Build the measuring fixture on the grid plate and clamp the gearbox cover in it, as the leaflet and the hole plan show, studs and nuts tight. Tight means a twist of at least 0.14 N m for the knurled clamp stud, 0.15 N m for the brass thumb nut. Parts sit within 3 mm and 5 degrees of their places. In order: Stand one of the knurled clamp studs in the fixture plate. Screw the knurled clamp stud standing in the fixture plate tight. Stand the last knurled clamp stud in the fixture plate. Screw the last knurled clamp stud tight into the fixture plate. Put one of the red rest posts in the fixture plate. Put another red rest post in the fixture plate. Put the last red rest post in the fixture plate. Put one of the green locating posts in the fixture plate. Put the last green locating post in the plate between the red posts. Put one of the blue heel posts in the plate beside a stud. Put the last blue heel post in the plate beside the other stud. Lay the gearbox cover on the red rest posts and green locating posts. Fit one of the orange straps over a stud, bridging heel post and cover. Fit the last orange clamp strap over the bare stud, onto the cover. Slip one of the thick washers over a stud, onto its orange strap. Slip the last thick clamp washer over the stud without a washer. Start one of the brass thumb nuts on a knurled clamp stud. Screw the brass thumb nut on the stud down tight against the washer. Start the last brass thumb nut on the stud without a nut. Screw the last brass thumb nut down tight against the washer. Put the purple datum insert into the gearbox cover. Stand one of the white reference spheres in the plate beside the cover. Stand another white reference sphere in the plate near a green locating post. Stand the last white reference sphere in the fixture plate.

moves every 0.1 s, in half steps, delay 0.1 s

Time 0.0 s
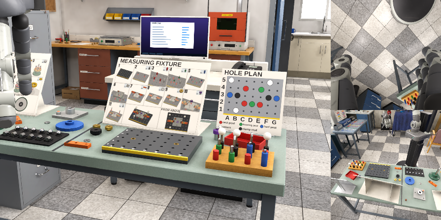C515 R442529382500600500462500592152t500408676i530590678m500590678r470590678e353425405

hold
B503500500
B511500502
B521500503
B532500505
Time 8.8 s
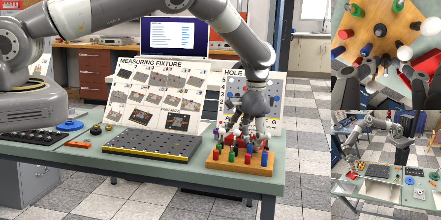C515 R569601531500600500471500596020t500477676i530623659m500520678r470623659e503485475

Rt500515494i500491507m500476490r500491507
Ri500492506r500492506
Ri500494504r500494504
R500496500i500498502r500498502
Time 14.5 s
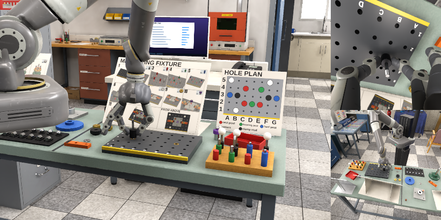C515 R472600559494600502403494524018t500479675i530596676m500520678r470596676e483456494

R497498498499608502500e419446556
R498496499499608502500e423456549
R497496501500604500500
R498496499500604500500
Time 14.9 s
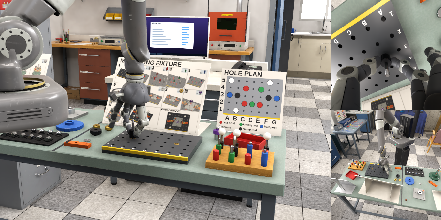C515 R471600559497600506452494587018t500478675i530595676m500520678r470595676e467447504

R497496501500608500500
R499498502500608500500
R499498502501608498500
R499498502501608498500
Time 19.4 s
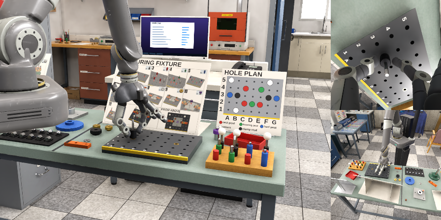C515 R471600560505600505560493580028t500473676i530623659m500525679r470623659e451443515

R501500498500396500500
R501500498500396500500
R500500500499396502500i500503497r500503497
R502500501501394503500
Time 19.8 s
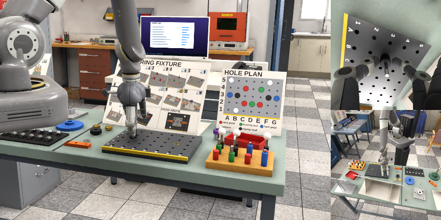C515 R471600559500600507483493598028t500473676i530623659m500525679r470623659e462445507

R503500499501394503500
R503500499500394500500
R500500500500394500500
R499502502500396500500
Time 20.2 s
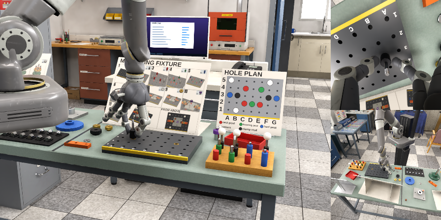C515 R471600559495600504416493554028t500473676i530622659m500525679r470623659e473450501

R502502501500398500500
R500500500500398500500
R497500501500396500500
R497500501500396500500
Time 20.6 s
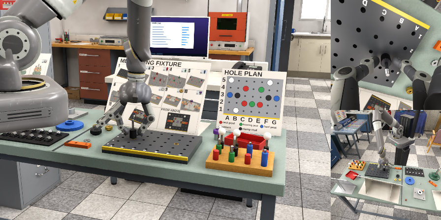C515 R472600559493600499403493478028t500473676i530622659m500525679r470623659e480455498

R499500502500394500500
R500500500500400500500
R500500500500436500500
R500500500500476500500
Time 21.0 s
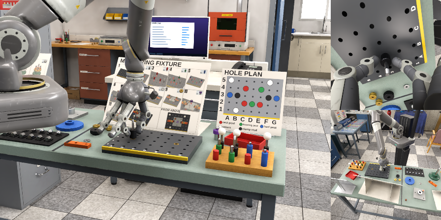C515 R472600559496600495445493417028t500473676i530622659m500525679r470623659e483458497

hold
hold
Rt500503500i500502498m500495499r500502498
Rt500505500m500494499
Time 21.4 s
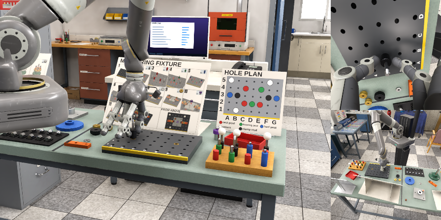C515 R472600559496600494449493415027t500473676i530622659m500524678r470622659e483458497

Rm500494500
Rt500505500m500499500
Rt500505498i500502498m500491497r500502498
Rt500512496i500499501m500480492r500499501
R498500499500504500500t500518492i500495504m500471486r500495504
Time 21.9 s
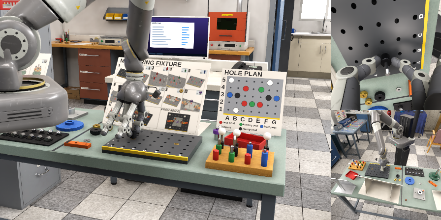C515 R472600559496600494448493415020t500477676i530621661m500520678r470621661e482458497

R498500499500524500500i500492506m500472487r500492506
R498500499500548500500t500519492i500491506m500471487r500491506
R498498499500576500500i500492506r500492506
R498498499500598500500i500492505r500492505e472476513
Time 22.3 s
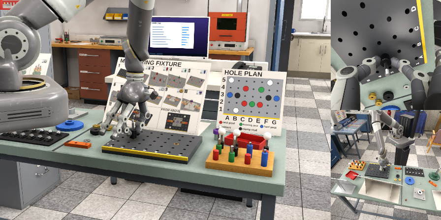C515 R472600559495600496422493438018t500478675i530611668m500519677r470611668e481456498

R498498499500606500500i500492505r500492505
R498498499500608500500i500496502r500496503
R498498499499608502500i500495503r500495503
R498498499499608502500i500495503r500497502
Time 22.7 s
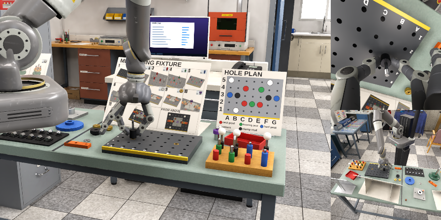C515 R471600559493600501401493516018t500478675i530604672m500519678r470606672e475451501

R498498499500608500500r500502499
R498498499500608500500
R498498499500608500500
R498498499500608500500
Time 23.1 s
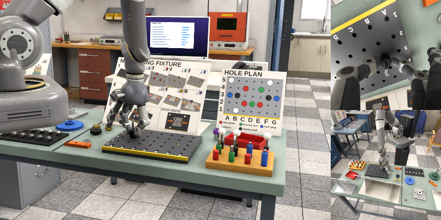C515 R471600559496600506445493583018t500478675i530600675m500519678r470605672e466446505

R498498499500610500500
R498498499500612500500
R497498501500612500500
R499500502498612499500
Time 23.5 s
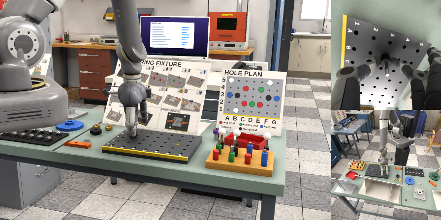C515 R471600559502600507527493596018t500478675i530600675m500519678r470606672e454443513

R499500502498614499500
R499498502500614500500
R499498502500614500500
R499500502498614499500
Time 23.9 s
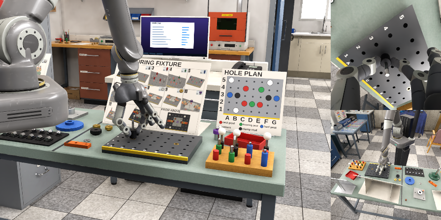C515 R471600560506600503591494540018t500478675i530600675m500519678r470606672e442443521

R499500502499614497500
R501498503501612498500
R501498503500612500500
R501500503500614500500
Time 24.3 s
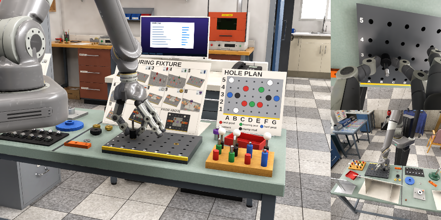C515 R472600560506600497589494456018t500478675i530600675m500519678r470606672e431445529

R501500503498614499500
R502500501498614499500
R500500500500612500500
R500500500500612500500
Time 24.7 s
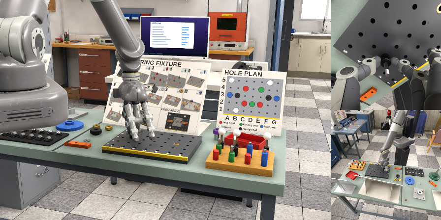C515 R472600559501600493523493403018t500478675i530600675m500519678r470606672e422450535

R500500500500614500500
R502500501498614499500
R500500500498612499500
R500500500500612500500
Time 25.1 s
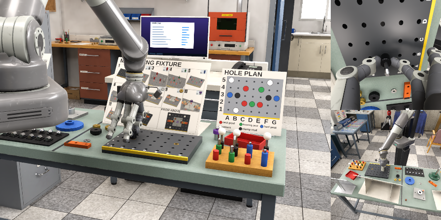C515 R472600559496600494440493420018t500478675i530600675m500519678r470606672e415456541

R500500500501592498500
R500500500500546500500
hold
hold
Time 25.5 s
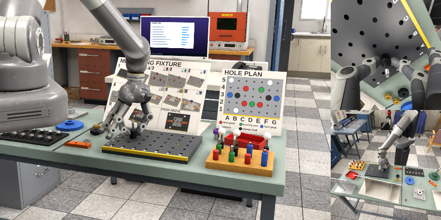C515 R472600559493600497412493452018t500478675i530600675m500519678r470606672e412459544

Rt500515494m500477490
Rt500506498m500491497r500501500
R500498500500496500500t500499500m500501500
R498498499500490500500t500498500m500502500
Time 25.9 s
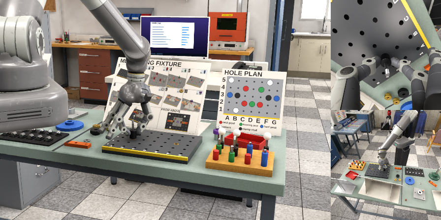C515 R472600559494600497413493451020t500477675i530600675m500521678r470606672e412458543

R498500499500472500500t500497500m500502500r500500501
R498500499500450500500m500502500r500498502
R501500498500420500500t500498500r500499501
R498500499500398500500
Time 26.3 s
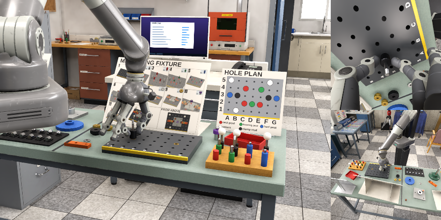C515 R472600559495600494438493422026t500474676i530600675m500523678r470605672e415456541

R500498500500390500500i500502499m500501500r500502498
R498498499500388500500i500513492m500501500r500510493
R498500499500388500500i500514491m500501500
R500500500500390500500i500513491m500501500r500512491
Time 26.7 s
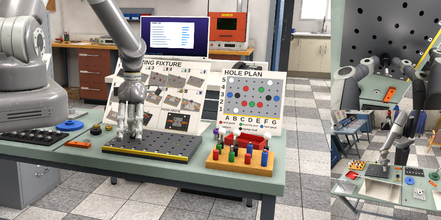C515 R472600559501600493519493402028t500473676i530609669m500524678r470613667e421450536

R500500500500390500500i500512491m500501500r500508494
R500500500502388501500i500511491r500507494
R499500497502388501500r500507494
R499498497500390500500i500505496
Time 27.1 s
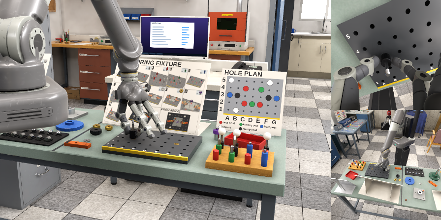C515 R472600560506600497587493451028t500473676i530622659m500525678r470622660e429446530

R500498500500390500500
R500500500500390500500
R503500499500390500500
R501500498499390502500
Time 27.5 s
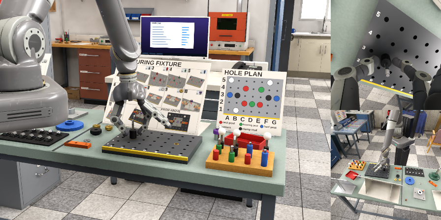C515 R471600560507600502594492534028t500473676i530625657m500525678r470625657e439443523

R501498498499390502500
R501498498502388501500
R501500498502388501500
R501500498499390502500
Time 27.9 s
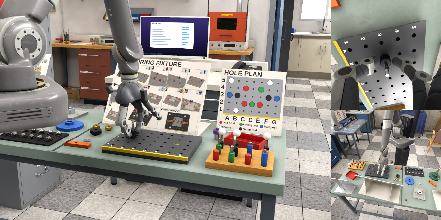C515 R471600559503600507534493594028t500473676i530625657m500525678r470625657e451443515

R500500500499390502500
R499500502500390500500
R500500500500390500500
R500500500499390502500
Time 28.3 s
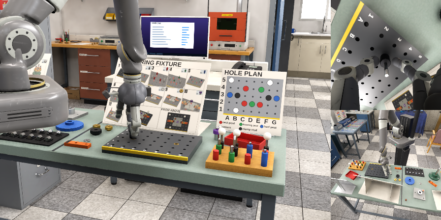C515 R471600559498600506452494587029t500473676i530625657m500525678r470625657e463445507

R500502500499390502500
R502500501502394501500
R500500500502394501500
R500500500500394500500
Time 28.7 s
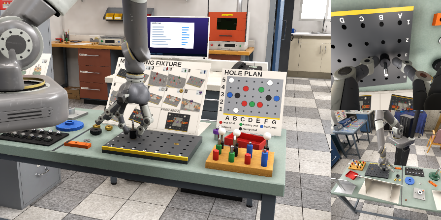C515 R471600559493600502403493523029t500473676i530625657m500525678r470625657e473450501

R502502501498394499500
R499502502500394500500
R500500500500396500500
R500500500500394500500
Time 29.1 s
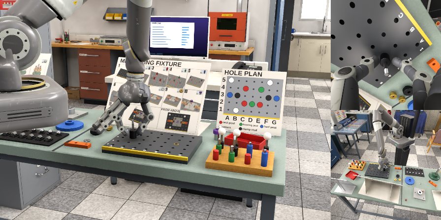C515 R472600559494600497417493444029t500473676i530625657m500525678r470625657e479455499

R500502500500422500500
R500502500498466499500
hold
hold
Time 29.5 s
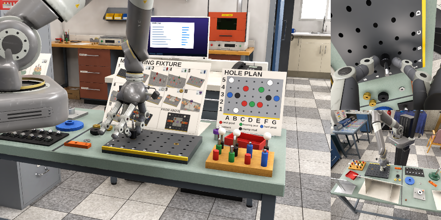C515 R472600559496600494442493419029t500473676i530625657m500525678r470625657e481457499

Rm500499500
Rt500505500m500495500
hold
Rm500495500
Rt500499500m500494500
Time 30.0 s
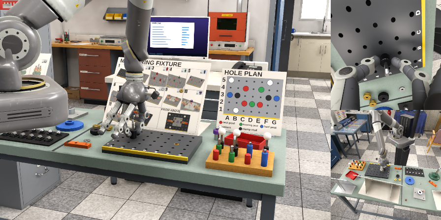C515 R472600559496600494441493419022t500476676i530625657m500521679r470625657e480457499

Rt500504498m500492497r500499500
Rt500512496i500496503m500482493r500496503
Rt500519492i500492506m500474487r500493506
Rt500520492i500493506m500473487r500492506
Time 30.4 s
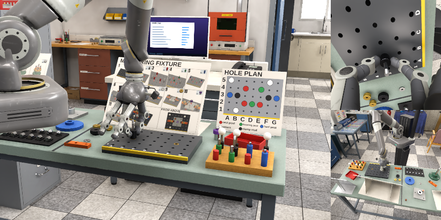C515 R472600559496600494441493419019t500477675i530620660m500519678r470621660e480457499

R500498500500516500500i500492506m500472487r500492506
R500498500502540501500t500519493i500492506r500492506
R500498500502568501500i500492506r500492505
R500496500500592500500i500492505r500492505
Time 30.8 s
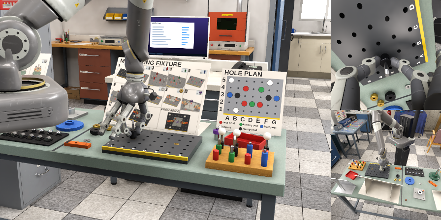C515 R472600559494600496420493440018t500477675i530611667m500519678r470611667e480456499

R500496500500604500500i500492505r500492505
R499496497500606500500i500493504r500492505
R499496497500608500500i500492504r500492505
R499498497500608500500r500493504
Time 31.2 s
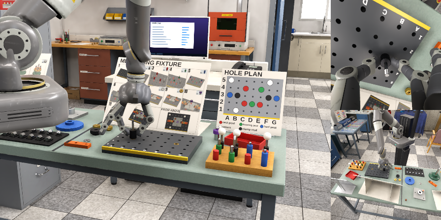C515 R471600559493600501402493517018t500477675i530603673m500519678r470601673e474451501

R499498497500608500500i500495503
R498498499500608500500i500495502
R497498498500608500500
R497498498500610500500
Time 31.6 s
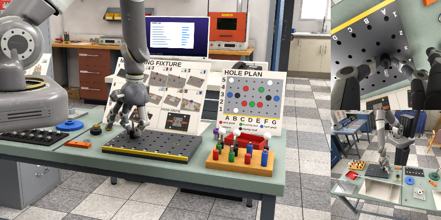C515 R471600559497600506446493584018t500477675i530595676m500519678r470597676e465446506

R497498498500612500500
R496498499500614500500
R497498501500614500500
R497498501500612500500
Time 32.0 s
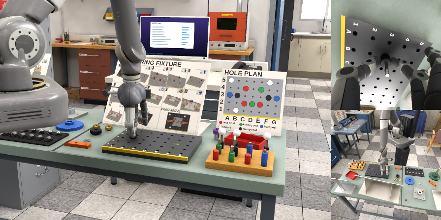C515 R471600560502600507530493595018t500477675i530595676m500519678r470597676e453443514

R497496501500612500500
R497496501500612500500
R497498501500612500500
R497498501500612500500
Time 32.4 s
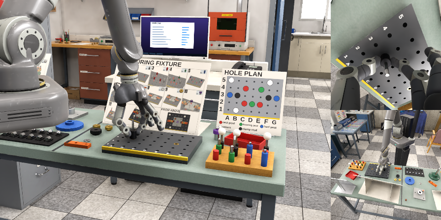C515 R471600560506600503592493539018t500477675i530595676m500519678r470597676e442443522

R497496501498614499500
R497498501498612499500
R499498502500612500500
R499498502500614500500
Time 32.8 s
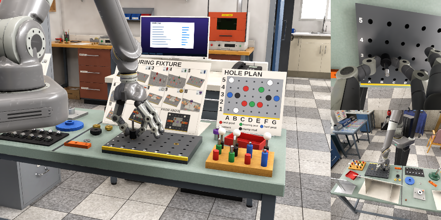C515 R472600560506600497589493455018t500478675i530595676m500519678r470597676e431446529

R500498500500612500500
R500498500500612500500
R500498500500612500500
R500498500498612499500
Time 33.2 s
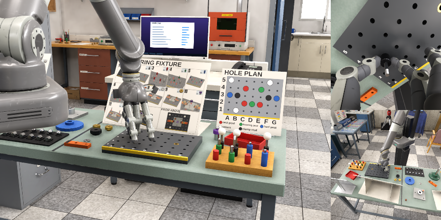C515 R472600559501600494523494403018t500477675i530595676m500519678r470597676e422450536

R500498500498612499500
R500498500500612500500
R500498500500612500500e476520518
R500498500500612500500
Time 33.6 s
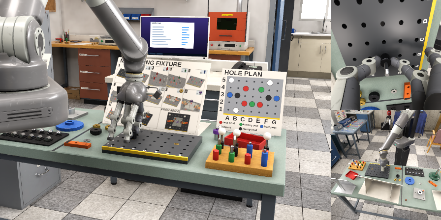C515 R472600559496600495440493420018t500477675i530595676m500519678r470597676e415456541

R500498500500598500500
R500496500500554500500
R500496500500516500500
hold
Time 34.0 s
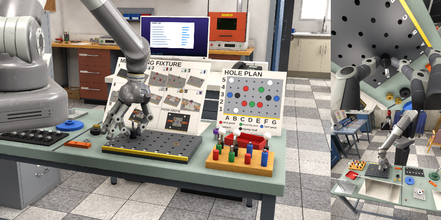C515 R472600559493600497410493456018t500477675i530595676m500519678r470597676e412459543

hold
R498498499t500512496m500481492
R498498499500496500500t500503499m500495498
Rt500499500m500501500
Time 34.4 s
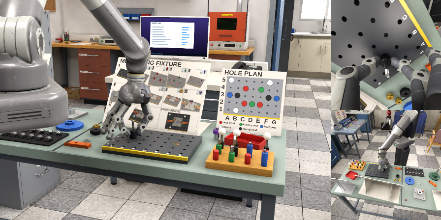C515 R472600559494600497411493455019t500477676i530595676m500519678r470597676e412458543

R500498500500492500500t500498500m500502500
R500498500500472500500t500497500m500503500
R500500500500448500500
R499502497500420500500m500502500
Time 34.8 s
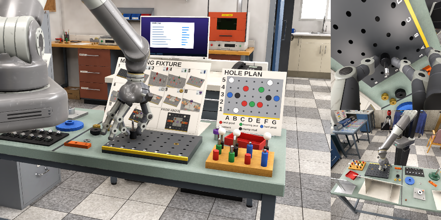C515 R472600559494600496423493437025t500474676i530595676m500523678r470597676e414457542

R498502499500398500500t500500499i500505497m500503500r500505497
R500498500500390500500t500500499i500516492m500502500r500515491
R500498500500388500500t500499500i500517491r500516490
R498500499500388500500i500520487r500516489
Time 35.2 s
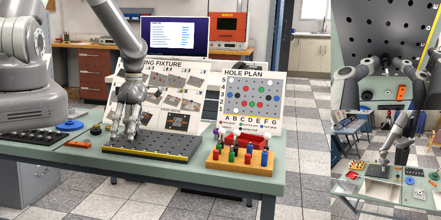C515 R472600559499600493494493400028t500473675i530608670m500525678r470609669e420452538

R498500499500388500500i500515489r500514490
R500500500500390500500i500511491r500511492
R500498500500390500500i500506495r500507494
R499498497500390500500i500503497
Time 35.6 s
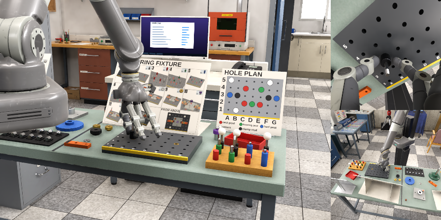C515 R472600560505600495572493431029t500473676i530623659m500525678r470623659e427447532

R499500497500388500500
R500500500502390501500
R500500500499390502500
R503498499500388500500
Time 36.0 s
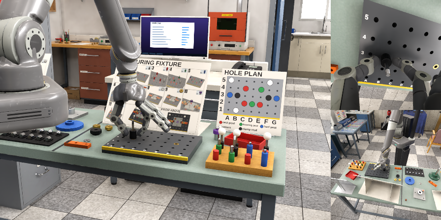C515 R471600560507600500599493510029t500473676i530624657m500525678r470624657e436444525

R501500498502388501500
R499500497501390503500
R501498498499390502500
R502498501500388500500
